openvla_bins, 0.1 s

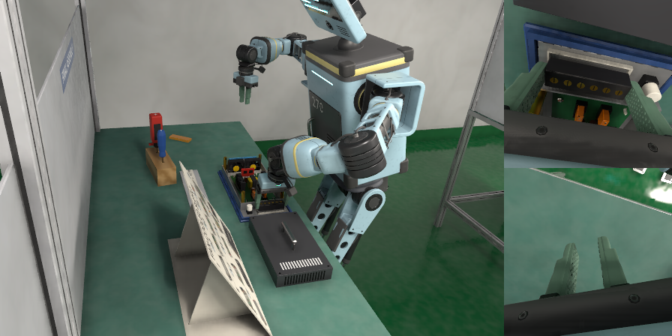R -33 -304 1921, -5 89 46, 72 35 -60, 24. L 65 117 1429, -13 74 66, -96 8 -27, 89. Base. Camera 806, 6 -88 -46

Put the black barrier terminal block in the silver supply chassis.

128 128 128 128 128 128 56 128 129 129 128 128 128 184 128 128 128
